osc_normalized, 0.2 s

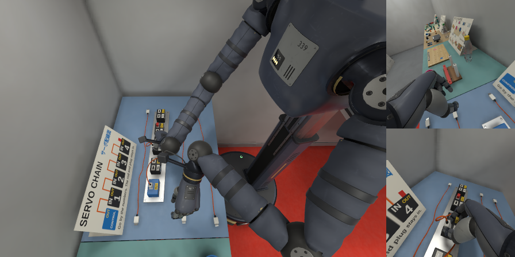R 540 -104 801, 41 -8 -91, -19 -98 0, 4, tips 16 34 124, 15 62 126, 7 45 63, -10 43 56, -22 42 51. L 489 220 922, 35 -7 -93, -19 -98 0, 14, tips 15 -26 125, 15 -68 126, 7 -43 74, -10 -40 66, -22 -39 59. Base. Camera 471 370 1560, -15 -57 -81, -98 22 2

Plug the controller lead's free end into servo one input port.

[-0.012, 0.001, 0.000, 0.000, 0.000, 0.000, 1.00, 0.008, 0.026, -0.019, 0.007, -0.027, -0.020, 0.000, 0.000, 0.000, 0.000, 0.000, 0.000, 0.000, 0.000, 0.000, 0.000, 0.000, 0.000, 0.000, 0.000, 0.000, 0.71, 0.000, 0.000, 0.000, 0.000, 0.000, 0.000, 0.000, 0.000, 0.000, 0.000, 0.000, 0.000, 0.000, 0.000, 0.000, 0.000, 0.000, 0.000]
